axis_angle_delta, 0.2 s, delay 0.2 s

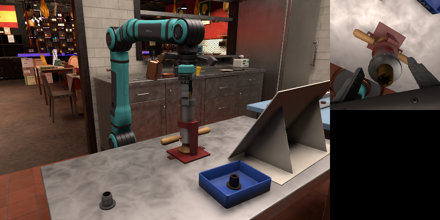R 662 -26 208, 0 0 -100, 62 -79 0, 84. Base. Camera 1229 -555 380, -77 58 -26, 61 79 -1

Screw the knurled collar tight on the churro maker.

position: -0.3 0.1 6.7; rotation: 0.01 0.08 -1.00 0.5
base: 0.0 0.0 0.0
